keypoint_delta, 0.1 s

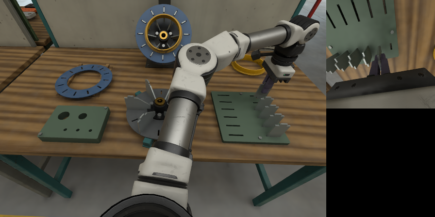R 396 411 484, 0 100 0, 4 0 100, 5. Base. Camera 500, 0 73 68, 100 0 0

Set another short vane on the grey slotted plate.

R499461499500500505500500495
